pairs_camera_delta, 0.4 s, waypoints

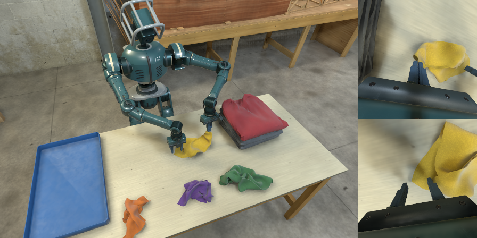R -14 196 1369, 0 72 70, 94 -24 25, 50. L 195 69 1402, 4 80 60, -88 32 -36, 2. Base. Camera 1938, 0 -71 -70

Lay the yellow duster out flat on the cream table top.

R: position x=+3 y=+18 z=+19 rotation rx=+0.4 ry=+0.3 rz=-0.3 | L: position x=+0 y=+0 z=+0 grip=-2 | base forward=+0 left=+0 turn_left=+0.0
